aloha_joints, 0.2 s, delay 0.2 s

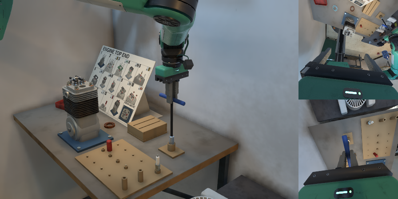R joints 64 69 -92 102 74 -67 -40, 507 -436 201, 1 -1 -100, -97 24 -1, 13. L joints 112 -3 -119 51 -27 103 -135, 603 -61 559, -55 -7 -83, -1 -100 9, 110. Torso joints 819. Base. Camera -347 -987 610, 74 56 -38, 60 -80 -1
[1.951, -0.058, -2.075, 0.882, -0.472, 1.797, -2.356, 1.00, 1.124, 1.203, -1.600, 1.780, 1.290, -1.171, -0.691, 0.12, 0.819, 0.000, 0.000, 0.000]

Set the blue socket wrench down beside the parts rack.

[1.951, -0.058, -2.075, 0.882, -0.472, 1.797, -2.356, 1.00, 1.108, 1.193, -1.604, 1.763, 1.282, -1.152, -0.692, 0.00, 0.819, 0.000, 0.000, 0.000]
